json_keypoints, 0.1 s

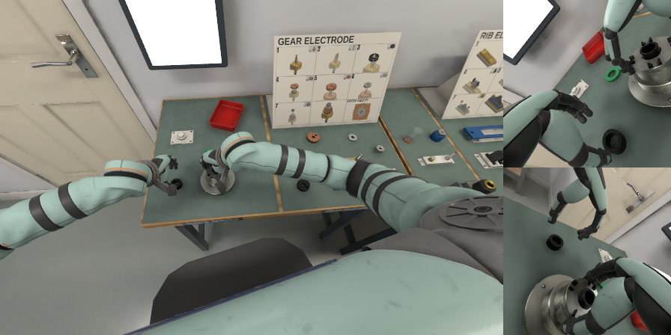R 415 -16 878, 0 0 -100, 82 57 0, 53, tips 13 6 105, 20 71 105, 5 72 105. L 436 114 882, 3 -1 -100, -95 31 -3, 50, tips 12 -8 105, 20 -71 105, 5 -70 105. Base. Head -17 56. Camera 90 -20 1427, 48 -17 -86, -30 -96 2
{"right": {"points": [415.0, -16.0, 998.3, 385.0, -36.6, 878.3, 444.8, 5.0, 878.4], "thumb": [12.8, 5.6, 104.6], "index": [20.2, 70.6, 105.1], "middle": [5.3, 71.5, 105.1]}, "left": {"points": [432.7, 114.9, 1002.3, 402.9, 125.1, 881.3, 469.4, 103.2, 883.4], "thumb": [12.5, -7.9, 104.6], "index": [20.1, -70.7, 105.4], "middle": [5.3, -70.4, 105.4]}, "base": [0.0, 0.0, 0.000], "head": [-0.300, 0.978]}

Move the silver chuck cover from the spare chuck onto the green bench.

{"right": {"points": [414.9, -16.2, 998.2, 391.4, -32.2, 878.1, 438.1, 0.3, 878.2], "thumb": [13.8, 23.0, 103.5], "index": [19.2, 60.5, 105.2], "middle": [5.3, 62.4, 104.1]}, "left": {"points": [432.5, 114.8, 1002.3, 402.9, 125.0, 881.3, 469.4, 103.2, 883.4], "index": [20.0, -70.3, 105.3], "middle": [5.3, -69.7, 105.3]}, "base": [0.0, -0.1, 0.000], "head": [-0.298, 0.978]}
